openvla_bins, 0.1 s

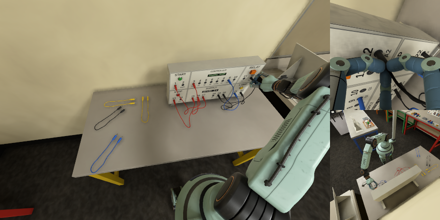R 585 -195 823, -20 -39 90, -7 92 38, 5, tips 0 -8 132, 9 6 133, -9 7 132. Base. Head -9 54. Camera 762, 0 -58 -81

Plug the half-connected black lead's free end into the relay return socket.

128 129 127 128 128 128 0 128 127 128 129 129 128 127 129 128 128 128 128 128 128
